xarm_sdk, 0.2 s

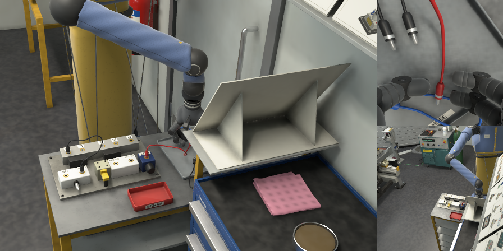R 818 -155 18, -4 6 -100, -84 -55 0, 28, tips 0 -25 159, 15 25 160, -15 25 160. Base. Camera 1937 -1088 1116, -63 52 -57, 60 80 6
arm.set_servo_cartesian([818.0, -154.8, 18.5, -179.8, 4.2, -56.9])
arm.set_gripper_position(155)
arm.move_thumb(0.0, -25.3, 158.7)
arm.move_index(15.2, 25.0, 160.2)
arm.move_middle(-15.2, 24.8, 160.0)
base.move(0.0, 0.0, 0.0)

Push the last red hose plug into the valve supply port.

arm.set_servo_cartesian([818.2, -153.7, 7.9, -179.6, 4.2, -56.9])
arm.set_gripper_position(128)
arm.move_thumb(0.0, -23.3, 158.7)
arm.move_index(15.2, 21.2, 160.2)
arm.move_middle(-15.2, 22.2, 160.0)
